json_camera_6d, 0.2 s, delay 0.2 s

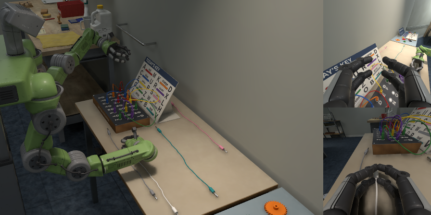R -167 169 1785, -41 -8 91, 90 -21 39, 0, tips 18 -4 146, 18 7 146, -18 6 146, -18 -11 147. L -199 -281 1994, 83 51 -23, -48 43 -77, 22, tips 18 19 146, 18 -19 147, -18 -19 146, -18 18 147. Base. Camera 1051, 1 -87 -49
{"right": {"position": [-0.167, 0.169, 1.785], "rotation": [-0.157, -0.975, -0.157, 0.897, -0.207, 0.390], "gripper": 0.000, "thumb": [0.018, -0.004, 0.146], "index": [0.018, 0.007, 0.146], "middle": [-0.018, 0.006, 0.146], "ring": [-0.018, -0.011, 0.147]}, "left": {"position": [-0.199, -0.281, 1.994], "rotation": [0.296, -0.746, -0.597, -0.475, 0.427, -0.769], "gripper": 0.022, "thumb": [0.018, 0.019, 0.146], "index": [0.018, -0.019, 0.147], "middle": [-0.018, -0.019, 0.146], "ring": [-0.018, 0.018, 0.147]}, "base": [0.000, 0.000, 0.000]}

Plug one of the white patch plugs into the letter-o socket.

{"right": {"position": [-0.180, 0.111, 1.768], "rotation": [-0.277, -0.961, -0.018, 0.848, -0.253, 0.466], "gripper": 0.000, "thumb": [0.018, 0.010, 0.139], "index": [0.018, -0.012, 0.136], "middle": [-0.018, -0.015, 0.134], "ring": [-0.018, 0.011, 0.135]}, "left": {"position": [-0.198, -0.281, 1.994], "rotation": [0.296, -0.746, -0.597, -0.475, 0.427, -0.769], "gripper": 0.022, "thumb": [0.018, 0.019, 0.146], "index": [0.018, -0.019, 0.147], "middle": [-0.018, -0.019, 0.147], "ring": [-0.018, 0.019, 0.147]}, "base": [0.000, 0.000, 0.000]}
